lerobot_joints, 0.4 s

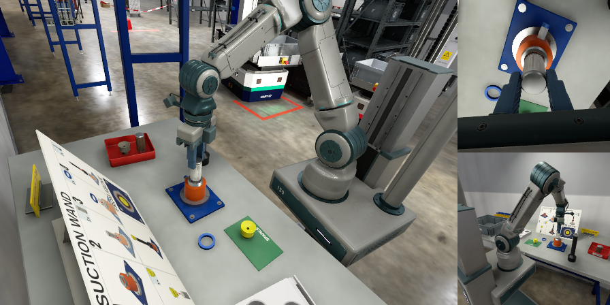R joints 77 32 75 115 -35 61 -111, 459 -134 149, 0 1 -100, -81 -58 -1, 29. Torso joints 445. Base. Camera 674 352 569, -44 -68 -59, -87 47 11
{"j1.pos": 77.3, "j2.pos": 31.5, "j3.pos": 75.2, "j4.pos": 115.2, "j5.pos": -34.9, "j6.pos": 60.7, "j7.pos": -111.3, "grip.pos": 27, "t1.pos": 445.5, "forward.pos": 0.0, "left.pos": 0.0, "turn_left.pos": 0.0}

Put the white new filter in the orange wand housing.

{"j1.pos": 73.6, "j2.pos": 34.0, "j3.pos": 70.1, "j4.pos": 118.2, "j5.pos": -39.0, "j6.pos": 55.6, "j7.pos": -108.2, "grip.pos": 0, "t1.pos": 445.5, "forward.pos": 0.0, "left.pos": 0.0, "turn_left.pos": 0.0}
